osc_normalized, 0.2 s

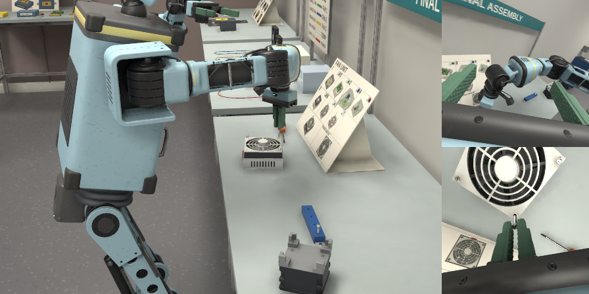R 510 45 115, 0 0 -100, -43 90 0, 8. L 386 217 460, 49 -87 -7, -86 -49 14, 110. Base. Camera -220 -1513 756, 29 87 -39, 94 -33 -2

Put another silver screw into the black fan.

[-0.004, 0.000, -0.034, 0.000, 0.000, 0.000, 1.00, 0.000, 0.000, 0.000, 0.000, 0.000, 0.000, -1.00, 0.000, 0.000, 0.000]
